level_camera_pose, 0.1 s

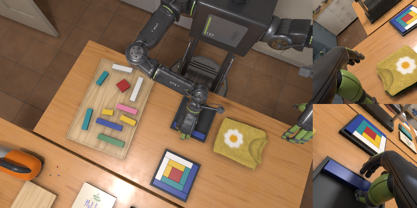R 136 988 139, -1 100 -10, -41 -9 -91, 34, tips 15 22 124, 24 71 125, 6 71 125, -10 40 66, -21 39 59. L 456 723 132, 0 100 0, 41 0 91, 96, tips 15 12 123, 21 -106 124, 4 -106 125, -13 -107 122, -28 -104 102. Base. Camera 1014, -1 96 26, 100 1 0
R534747285499600490459491409034t500500500i500500500m500500500r500500500l500500500 L614681283500600500541500591096t500500500i500500500m500500500r500500500l500500500 B500500500

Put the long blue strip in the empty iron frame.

R534747285499600490459491409033t500501500
